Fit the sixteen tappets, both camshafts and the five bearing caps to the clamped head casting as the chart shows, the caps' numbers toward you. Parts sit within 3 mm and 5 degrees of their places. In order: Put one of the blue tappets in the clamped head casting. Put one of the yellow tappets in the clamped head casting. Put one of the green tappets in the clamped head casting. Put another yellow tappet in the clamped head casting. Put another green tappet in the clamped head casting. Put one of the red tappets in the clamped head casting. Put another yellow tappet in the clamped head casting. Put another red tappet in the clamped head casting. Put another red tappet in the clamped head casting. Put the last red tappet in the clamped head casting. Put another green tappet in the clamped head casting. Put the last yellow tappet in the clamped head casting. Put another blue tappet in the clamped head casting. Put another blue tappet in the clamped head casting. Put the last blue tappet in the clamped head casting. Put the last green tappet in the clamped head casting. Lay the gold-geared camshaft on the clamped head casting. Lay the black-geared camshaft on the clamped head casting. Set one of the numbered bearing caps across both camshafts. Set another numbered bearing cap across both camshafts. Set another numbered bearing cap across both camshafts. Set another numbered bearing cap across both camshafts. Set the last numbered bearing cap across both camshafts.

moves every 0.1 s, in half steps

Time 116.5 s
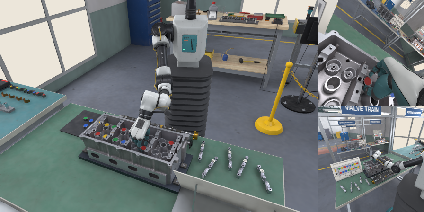C535 R477680430500600500451500413019t516523624i516569625m507545562r489543556l478542551e505650527

R503468503t499496500i499507500m500498507r500499503l500499503
R498442506m500499508r500498507l500499504
R476426518500498500500i499500500m500500506r500500504
R450430538500496500500m500500504r500500504
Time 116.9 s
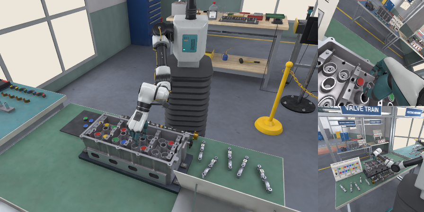C535 R474669432500600500452500412024t515519624i515574625m507544572r490541562l478541556e504649526

R429446553500490500500m500500503r500500502l501498503
R418466562500484500500r500500502l501498503
R413482565502480501500r500500502l501499503
R414488563502478501500
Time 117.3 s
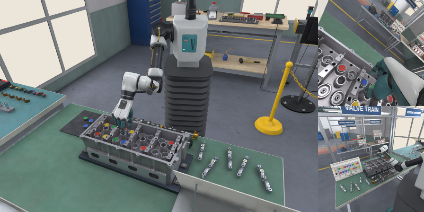C535 R456663445500600500462500407024t515519624i515574625m507544574r490541565l479539559e489654531

R413492565500478500500r500499501
R413494565500480500500
R413496565500480500500
R413496565500480500500
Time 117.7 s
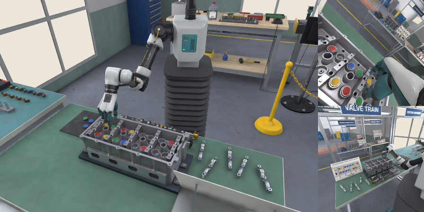C535 R437663458500600500477500403024t515519624i515574625m507544574r490540566l479539559e467656544

R413498565500480500500
R413502565500478500500
R414506563501478498500
R413512565501480498500
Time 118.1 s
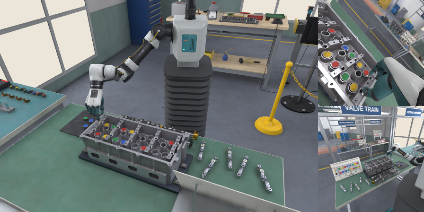C535 R419664471500600501492501400024t515519624i515574625m507544574r490540566l479539559e442649563

R415520563498480499500
R418528560498480499500
R421542557500480500500
R427554552500480500500
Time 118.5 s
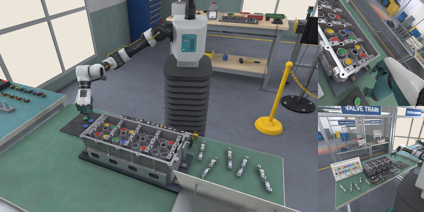C535 R402672484500600500507500400024t515519624i515574625m507544574r490540566l479539559e428636580

R437570546500480500500
R447580539500482500500
R465592529500488500500
R479594517500494500500
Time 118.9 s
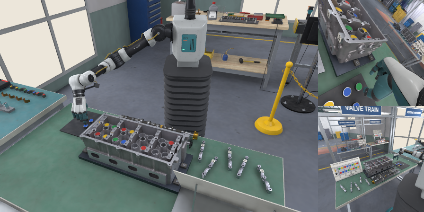C535 R391690491500600500517500402024t515519624i515574625m507544574r490540566l479539559e428636582

R491584508500496500500
R499562504
R503534503
hold
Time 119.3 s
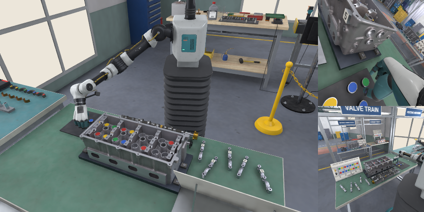C535 R390702492500600500519500402024t515519624i515574625m507544574r490540566l479539559e432642578

hold
hold
R500510500
R501524498
R502528499
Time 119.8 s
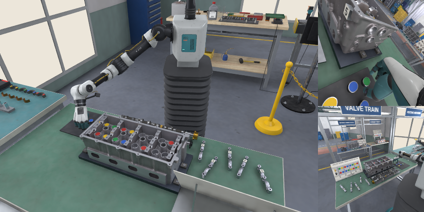C535 R390705492500600500519500402024t515519624i515574625m507544574r490540566l479539559e433643576

R502522501
R502512501
hold
hold
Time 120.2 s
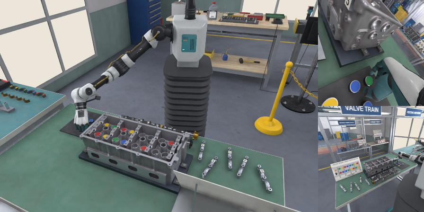C535 R390708491500600500519500402024t515519624i515574625m507544574r490540566l479539559e435645574

R503496503
hold
Rt500505500i500495500
hold
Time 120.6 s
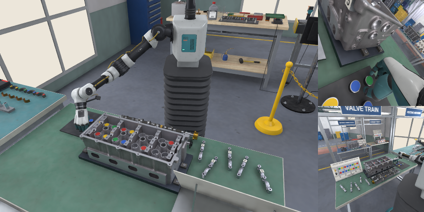C535 R390709492500600500519500402020t515522624i515571626m507544574r490540566l479539559e435645574

Ri500494500
Rt500503500i500494500
Rt500503500i500494500
Rt500503500i500494500
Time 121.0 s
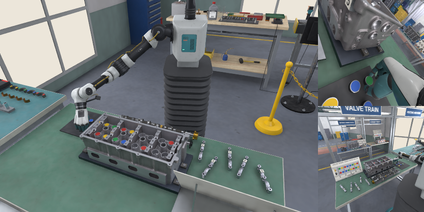C535 R390709492500600500519500402014t515525624i515565626m507544574r490540566l479539559e435645574

Rt500502500i500496499
Rt501510498i502489497m500500498r500500498l500500498
Rt501518495i503483494m500500497r500500497l501500497
Rt502520494i503481493m500500497
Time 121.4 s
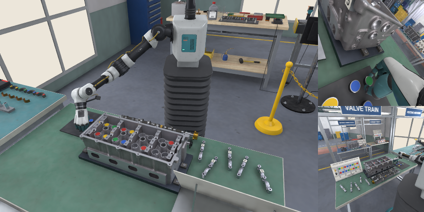C535 R390709492500600500519500402012t515526624i515563625m507544572r490540564l479539557e435645574

R504482501t502521494i503480493m500500497r500500497l501501497
R504458501m500500497r500500497
R501430502m500500497l500500498
R503410503m500500497r500501497l500500498
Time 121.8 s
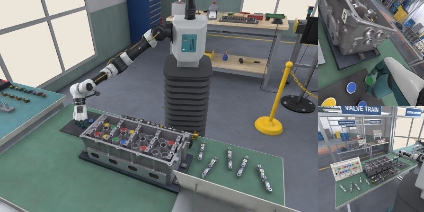C535 R390699491500600500519500402012t515526624i515563625m507544568r490540561l479539554e432642577

R503400503
R503398503m500500497r500501497l500501498
R502396501
R502396501m500500497r500501498l500501498
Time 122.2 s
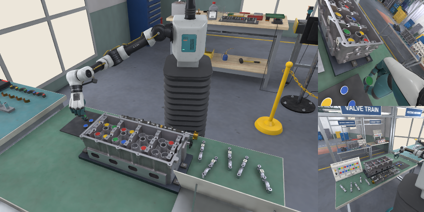C535 R390678491500600500519500402012t515526624i515563625m507544565r490541558l478540552e425632583

R504402501
R503412503
R503434503m499501499r500501499l500501500
R503468503
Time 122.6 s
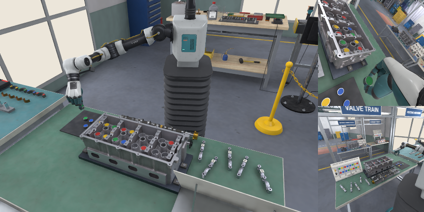C535 R390663492500600500519500402013t515526624i515563625m506545563r490542556l478541551e421621585

R502490501
hold
hold
hold
hold
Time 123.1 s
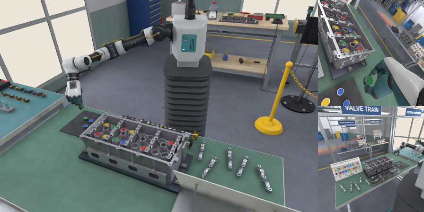C535 R390663491500600500519500402013t515526624i515563625m506545563r490542556l478542551e421621585

B499504499
B498516497
B496531493
B495543490
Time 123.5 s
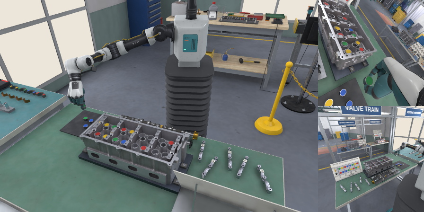C535 R394664493501600500517500402013t515526624i515563625m506545563r490542556l478542551e428621587

B494549489
B494549489
B495541491
B496527494
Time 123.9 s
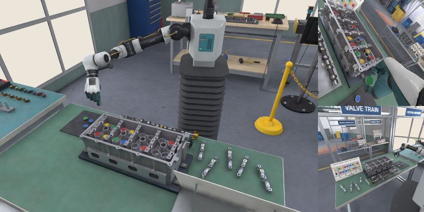C535 R415662498499600500515500401013t515526624i515563625m506545563r490542556l478542551e448621590

B498512497
hold
hold
hold
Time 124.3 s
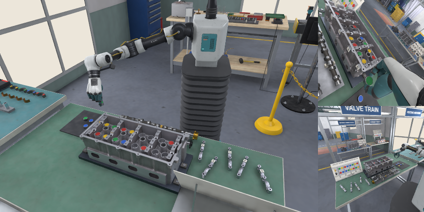C535 R415664499501600500514500401013t515526624i515563625m506545563r490542556l478542551e451622590

hold
hold
hold
hold
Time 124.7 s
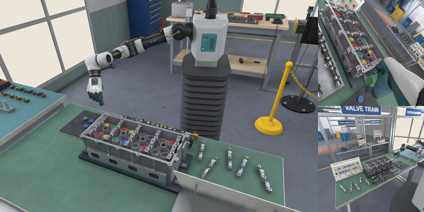C535 R416663499500600500514500401013t515526624i515563625m506545563r490542556l478542551e451621591

hold
hold
hold
R526494480
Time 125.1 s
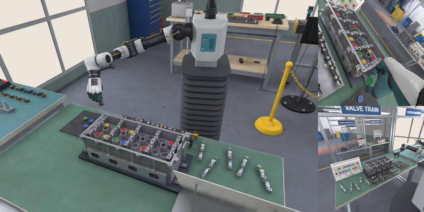C535 R415663499500600500514500401013t515526624i515563625m506545563r490542556l478542551e451621591

R551496460500504500500
R571498439500510500500
R582496430500514500500
R588496423500518500500
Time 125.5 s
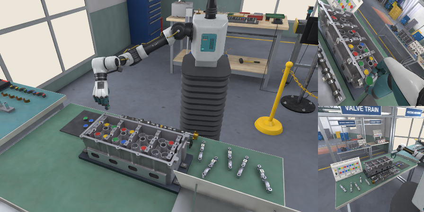C535 R428663487501600500508500400013t515526624i515563625m506545563r490542556l478542551e457633582

R588496423499522502500
R589496421499522502500
R588494423499522502500
R588496425500522500500
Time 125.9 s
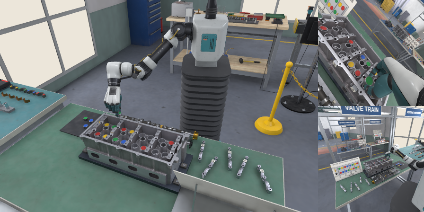C535 R446663471500600500492500400013t515526624i515563625m506545563r490542556l478542551e474649561

R585496427500522500500
R586496425499522502500
R588496425501522502500
R588496425501522502500
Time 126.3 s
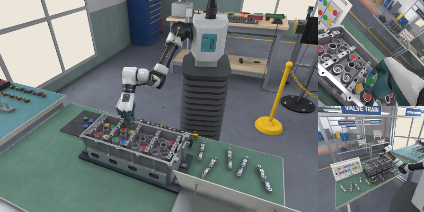C535 R464663454501600500476500403013t515526624i515563625m506545563r490542556l478542551e496653542

R588496425499522502500
R586496425499522502500
R586498425499522502500
R588498425499522502500
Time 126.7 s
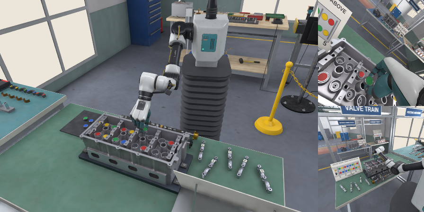C535 R481663438500600501461501408013t515526624i515563625m506545563r490542556l478542551e516647528

R588502425500520500500
R585510427498514499500
R575522434498508501500
R552538457
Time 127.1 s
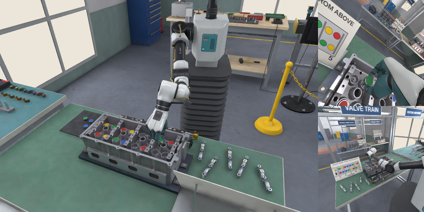C535 R499666422500600501452500412013t515526624i515563625m506545563r490542556l478542551e529636519

R527546479
R507534496500502500500
hold
hold
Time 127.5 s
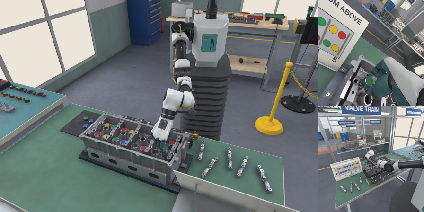C535 R502673419500600501451500413013t515526624i515563625m506545563r490542556l478542551e530634518

hold
hold
hold
R501498502
hold
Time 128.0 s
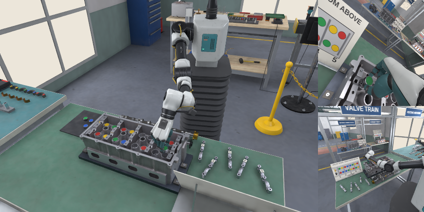C535 R502673419500600500451500413013t515526624i515563625m506545563r490543556l478542551e530634518

R501498502
hold
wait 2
R501506502
R501516502
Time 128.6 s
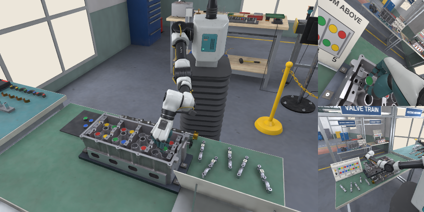C535 R502674419500600501451500413013t515526624i515563625m506545563r490543556l478542551e530634518

R501522502
R502520501
R503516503
R503512503
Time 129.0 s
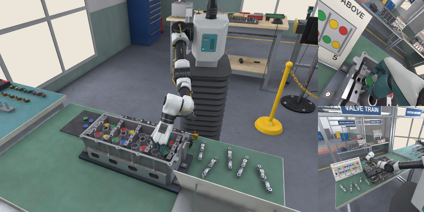C535 R502679419500600501451500413013t515526624i515563625m506545563r490542556l478542551e530635519

R503510503
R502506501
hold
R501498502
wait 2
